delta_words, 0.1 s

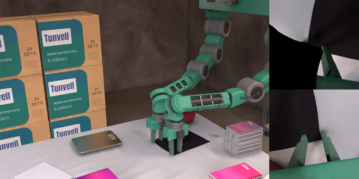R 80 787 1534, -7 99 12, -85 0 -53, 36. L 160 788 1408, -1 100 1, 85 0 53, 36. Base. Camera 790, -1 32 95, 100 4 0

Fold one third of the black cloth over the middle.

R left 1 down 3 tipaway 0 open 1 L down 4 tipaway 0 open 1 B500500500
